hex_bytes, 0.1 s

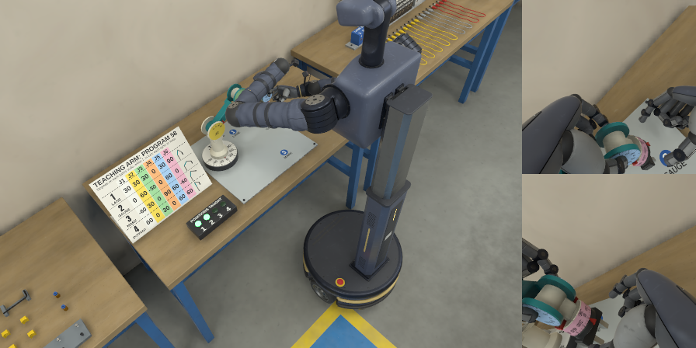R -66 1250 1487, -75 18 -64, -65 1 76, 47, tips 15 4 125, 15 89 125, 6 44 74, -10 40 64, -21 39 58. L -89 1162 1453, -15 99 -3, 61 7 -79, 23, tips 19 -21 124, 16 -73 125, 6 -45 62, -10 -43 56, -22 -42 51. Base. Camera 2232, -7 77 64, 100 9 0

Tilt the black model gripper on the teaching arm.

8297EE7CA7947C282884180080080080080080080080080080080180C8008008007DC8417D78E37CA8B3EAF8008008008008008008008008008008008008008008008008007FD
